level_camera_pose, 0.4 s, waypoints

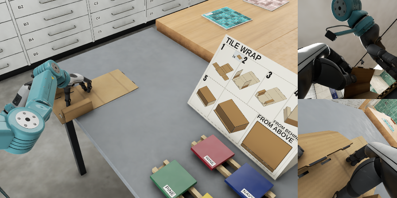R -289 760 847, 1 100 2, 57 -2 82, 90, tips 13 -8 124, 21 98 127, 4 97 124. L -401 712 846, 64 19 74, -16 98 -12, 0, tips 18 -41 124, 20 -54 125, 4 -49 123. Base. Camera 775, 0 68 74, 100 0 0
R428690462501600502557498582090t500500500i500500500m500500500 L400678462564519574484598488000t500500500i500500500m500500500 B500500500

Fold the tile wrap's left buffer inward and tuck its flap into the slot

R428693461500600501557499582091t502501501i500502500m500504501 L402683459560500580444572542000t502468482i499524488m501505498
